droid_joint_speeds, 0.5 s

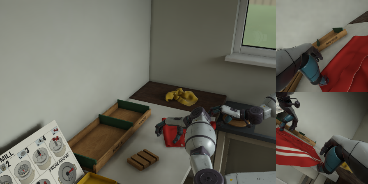R joints -17 97 36 132 -18 -41 107, 725 -337 867, 70 10 -71, 70 9 71, 38, tips 22 27 153, 30 84 155, 6 85 154. L joints 116 27 -76 100 29 -84 72, 892 -16 875, 30 2 -95, -95 -5 -30, 73, tips 21 -12 153, 30 -104 155, 6 -105 154. Torso joints 248. Base. Camera 342 1371 1803, 43 -81 -41, -88 -48 1

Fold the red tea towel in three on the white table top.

[-0.01, -0.01, 0.00, 0.00, -0.02, 0.00, 0.01, 0.84, 0.000, 0.015, 0.000, 0.000, -0.016, 0.000, 0.000, -0.016, 0.000, 0.00, 0.00, 0.00, 0.00, 0.00, 0.00, 0.00, 0.39, 0.002, 0.000, 0.002, 0.000, 0.000, 0.000, 0.000, 0.000, 0.000, 0.000, 0.000, 0.000, 0.000]
